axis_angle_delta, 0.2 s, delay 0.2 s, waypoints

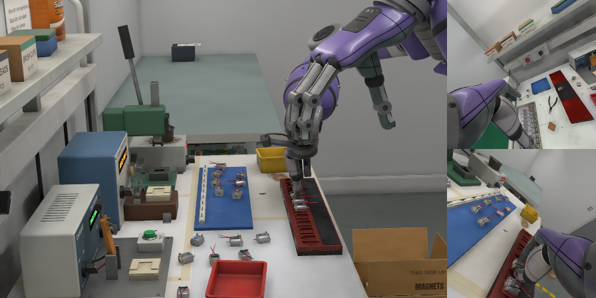R 297 -382 39, -7 0 -100, -31 -95 3, 8, tips 15 31 124, 15 63 125, 7 45 62, -10 43 56. L 534 264 370, 0 0 -100, -100 0 0, 96, tips 15 12 123, 21 -106 124, 4 -106 125, -13 -107 122. Base. Camera 903 948 570, -30 -91 -28, -95 32 -3

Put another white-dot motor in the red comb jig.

right position: 0.0 -0.1 0.1; rotation: -0.35 -0.63 0.69 0.7; gripper: 1.0; thumb: 0.0 0.0 0.0; index: 0.0 0.0 0.0; middle: 0.0 0.0 0.1; ring: 0.0 -0.1 0.1
left position: -0.1 0.0 -0.1; rotation: 0.67 0.73 -0.12 0.1
base: 0.0 0.0 0.0
